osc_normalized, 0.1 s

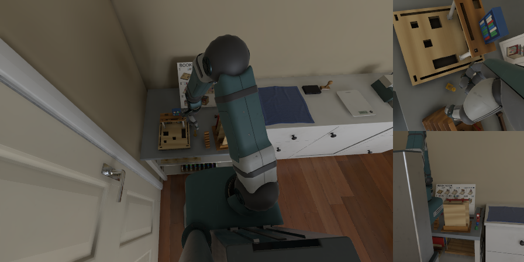R 440 147 895, -52 -31 -79, 68 41 -61, 26, tips 15 32 124, 23 72 100, 5 74 105. Base. Head -3 61. Camera 5 169 1651, 48 -3 -88, -6 -100 0

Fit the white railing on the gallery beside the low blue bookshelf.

[0.023, 0.009, -0.017, 0.000, -0.005, -0.190, 0.47, 0.000, 0.000, 0.000, 0.000, 0.000, 0.000, 0.000, 0.000, 0.000, 0.000, 0.000, 0.000, 0.000, 0.000]
